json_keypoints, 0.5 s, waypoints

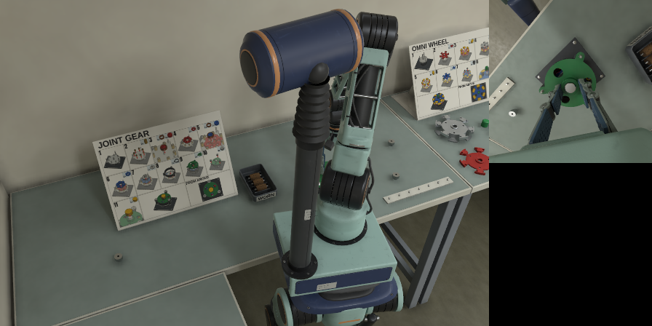R 365 -90 106, 1 0 -100, 26 97 0, 39. Base. Camera -778 364 1224, 73 -10 -67, -16 -99 -2
{"arm": {"points": [364.3, -89.4, 226.2, 357.4, -118.4, 106.3, 372.7, -61.3, 106.1]}, "base": [0.0, 0.0, 0.000]}

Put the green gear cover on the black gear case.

{"arm": {"points": [364.0, -89.2, 223.0, 355.3, -125.7, 103.1, 374.5, -53.9, 102.9]}}
